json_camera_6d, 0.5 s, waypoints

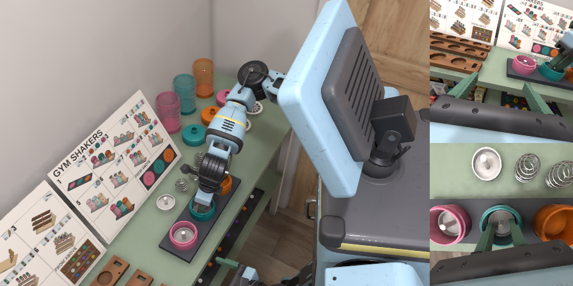R -39 201 1253, -17 63 76, 28 -71 65, 33. L -11 373 1077, -83 -13 54, 49 -65 59, 96. Base. Camera 1106, 0 -68 -74
{"right": {"position": [-0.039, 0.201, 1.253], "rotation": [-0.945, -0.322, 0.061, 0.283, -0.707, 0.649], "gripper": 0.033}, "left": {"position": [-0.011, 0.373, 1.077], "rotation": [-0.273, -0.752, -0.600, 0.488, -0.646, 0.587], "gripper": 0.096}, "base": [0.000, 0.000, 0.000]}

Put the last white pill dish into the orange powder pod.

{"right": {"position": [-0.040, 0.181, 1.230], "rotation": [-0.945, -0.320, 0.064, 0.283, -0.708, 0.647], "gripper": 0.033}, "left": {"position": [-0.011, 0.373, 1.077], "rotation": [-0.277, -0.750, -0.600, 0.488, -0.648, 0.585], "gripper": 0.096}, "base": [0.001, 0.000, 0.000]}
